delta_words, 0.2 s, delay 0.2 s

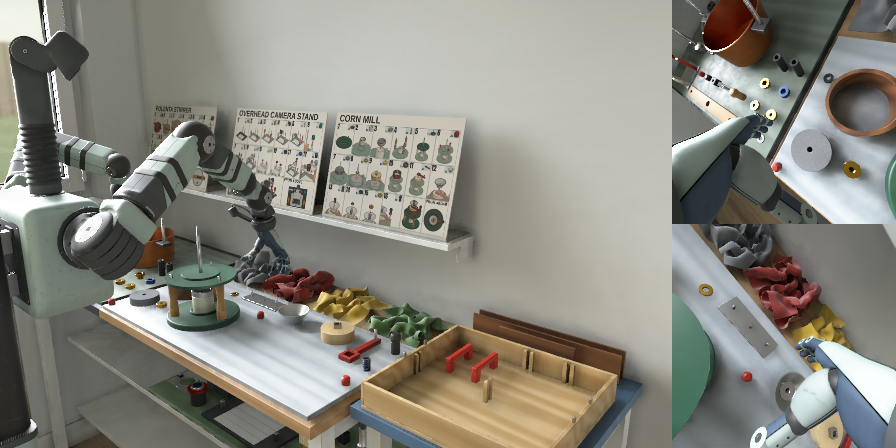R -207 500 1467, -30 90 -31, 61 43 66, 81, tips 13 -31 89, 18 110 89, 3 110 91, -11 111 88. L -578 498 1591, 30 88 -36, 45 -46 -76, 81, tips 13 31 89, 18 -110 90, 3 -111 91, -10 -111 87. Base. Camera 657, 0 25 97, 100 1 0

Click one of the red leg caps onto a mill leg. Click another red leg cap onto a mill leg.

R right 2 down 19 near 2 tipaway 9 ccw 15 tipright 5t500500500i500500501r500500500 L left 10 down 5 away 13 tipaway 7 cw 16 tipleft 2t500500500i500500500m500501500 B500500500
